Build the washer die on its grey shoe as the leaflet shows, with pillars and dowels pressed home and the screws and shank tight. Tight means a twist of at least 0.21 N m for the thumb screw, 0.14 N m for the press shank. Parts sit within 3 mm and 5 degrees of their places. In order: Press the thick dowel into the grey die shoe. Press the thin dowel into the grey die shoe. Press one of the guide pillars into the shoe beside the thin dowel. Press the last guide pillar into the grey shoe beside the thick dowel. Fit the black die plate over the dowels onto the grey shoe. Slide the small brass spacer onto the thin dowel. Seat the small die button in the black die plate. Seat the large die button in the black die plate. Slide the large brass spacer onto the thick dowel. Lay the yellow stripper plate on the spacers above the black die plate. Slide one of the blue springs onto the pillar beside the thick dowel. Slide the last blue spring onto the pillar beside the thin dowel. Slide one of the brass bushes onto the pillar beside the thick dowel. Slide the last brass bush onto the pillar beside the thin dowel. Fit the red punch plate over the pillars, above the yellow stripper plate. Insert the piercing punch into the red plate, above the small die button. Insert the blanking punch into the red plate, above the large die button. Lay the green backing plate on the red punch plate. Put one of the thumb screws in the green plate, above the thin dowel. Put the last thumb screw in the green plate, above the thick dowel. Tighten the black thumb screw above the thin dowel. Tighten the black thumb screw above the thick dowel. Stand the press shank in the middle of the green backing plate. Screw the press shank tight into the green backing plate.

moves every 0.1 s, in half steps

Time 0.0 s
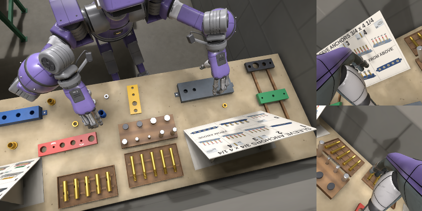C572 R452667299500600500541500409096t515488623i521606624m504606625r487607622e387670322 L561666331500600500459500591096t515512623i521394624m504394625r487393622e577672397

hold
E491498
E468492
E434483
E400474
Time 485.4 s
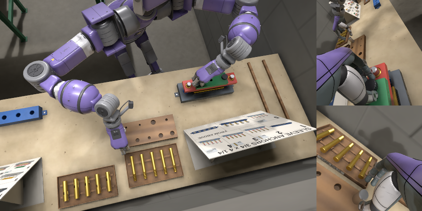C572 R476709276499600500524500403041t515519624i524575625m506575625r490540566e401667331 L560695343500600499587500549021t515471624i524436626m506435624r489457555e607662420

L499500498501512502500
hold
hold
L499500498502500499500t499491498i499505498m500503499
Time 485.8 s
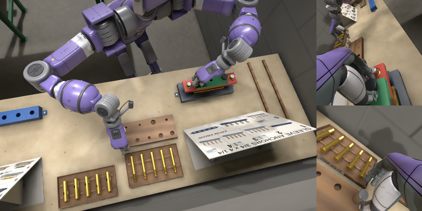C572 R476708276499600500524500403041t515519624i524575625m506575625r490540566e401667331 L560695343500600500590501544021t515471624i524436626m506435624r489457555e607662419

Lt500497500i500502500m500501500
Lt500501500i500499500m500499500
Li500498500m500498500
Lt500501500i500498500m500498500
Lt500502500i500497500m500497500
Lt500506500i500493500m500494500r500501502
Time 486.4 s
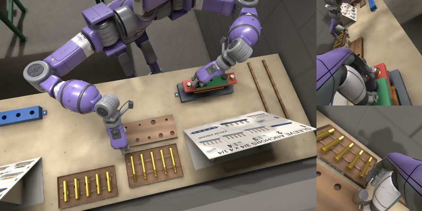C572 R476709276499600500524500403041t515519624i524575625m506575625r490540566e401667331 L560695343500600500590500544026t515474624i524433626m506433625r489457555e607662419

Lt500508500i500491500m500493501r500501505
Lt500506500i500494500
Lm500497500r500501505
Lr501501505
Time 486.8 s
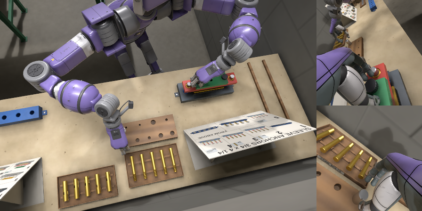C572 R476709276499600500524500403041t515519624i524575625m506575625r490540566e401667331 L560695343500600500590500544041t515481624i524425626m506426625r489458560e607662419

Lm500499500r501501504
L501500502500498500500r500501503
L501500502500484500500r500501502
L500500500500468500500
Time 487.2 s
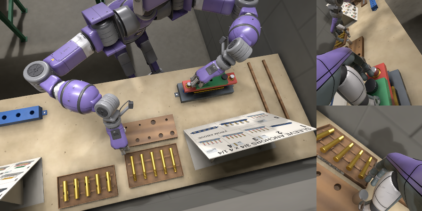C572 R476709276499600500524500403041t515519624i524575625m506575625r490540566e401667331 L560695343500600500588500548042t515482624i524425626m506425625r490460566e607662420

L500500500500448500500e507482536
L500500500500430500500e507470545
L501500502500416500500
L499500503500410500500
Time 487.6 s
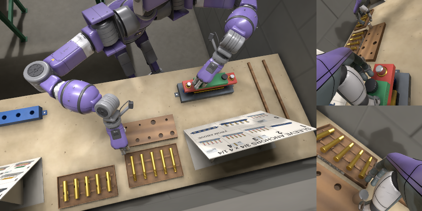C572 R476709276499600500524500403041t515519624i524575625m506575625r490540566e401667331 L560695343500600501557499582042t515482624i524425626m506425625r490460566e609657427

L498498501498406501500
L497500499500404500500
L499500498500406500500
L499500498500406500500e475454458
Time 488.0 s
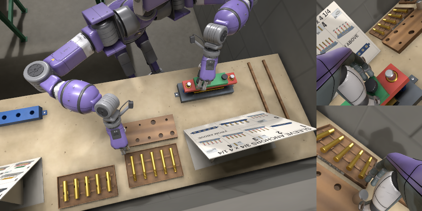C572 R476708276499600500524500403041t515519624i524575625m506575625r490540566e401667331 L560695344500600501503499600042t515482624i524425626m506425625r490460566e607650427

L500498500500408500500e468452446
L500498500499404498500e461452432
L499498498499406498500e454458426
L499502498502404499500e448464422
